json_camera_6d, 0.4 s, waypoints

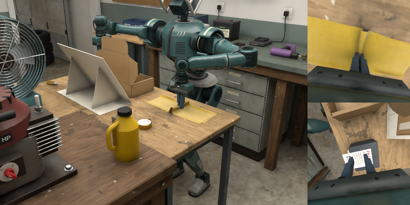R -303 -279 1904, 1 92 40, -71 29 -64, 30. L 130 16 1519, 1 92 40, -71 -27 65, 4. Base. Camera 637, -1 -92 -40
{"right": {"position": [-0.303, -0.279, 1.904], "rotation": [0.704, 0.272, -0.656, -0.710, 0.288, -0.643], "gripper": 0.030}, "left": {"position": [0.130, 0.016, 1.519], "rotation": [-0.707, 0.287, -0.647, -0.708, -0.272, 0.652], "gripper": 0.004}, "base": [0.000, 0.000, 0.000]}

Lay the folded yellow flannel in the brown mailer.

{"right": {"position": [-0.303, -0.279, 1.904], "rotation": [0.705, 0.272, -0.655, -0.709, 0.290, -0.643], "gripper": 0.030}, "left": {"position": [0.115, -0.135, 1.465], "rotation": [-0.707, 0.288, -0.646, -0.707, -0.275, 0.652], "gripper": 0.006}, "base": [0.000, 0.000, 0.000]}
